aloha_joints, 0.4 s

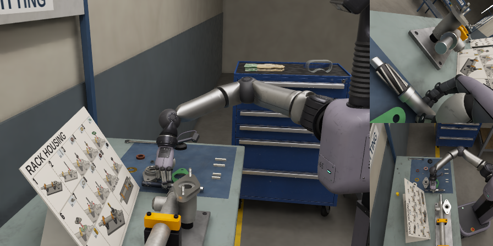R joints 102 64 65 89 -51 -55 -63, 508 -219 19, 0 0 -100, 31 95 0, 14, tips 12 22 104, 19 48 105, 8 49 105, -8 34 49. Torso joints 728. Base. Camera 593 850 572, -12 -94 -31, -99 13 -1
[1.788, 1.113, 1.141, 1.548, -0.888, -0.968, -1.097, 0.17, 0.012, 0.022, 0.104, 0.019, 0.048, 0.105, 0.008, 0.049, 0.105, -0.008, 0.034, 0.049, 0.728, 0.000, 0.000, 0.000]

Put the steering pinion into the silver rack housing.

[1.822, 1.119, 1.144, 1.556, -0.889, -0.996, -1.076, 0.00, 0.016, 0.051, 0.092, 0.017, 0.035, 0.099, 0.004, 0.035, 0.097, -0.008, 0.035, 0.047, 0.728, 0.000, 0.000, 0.000]
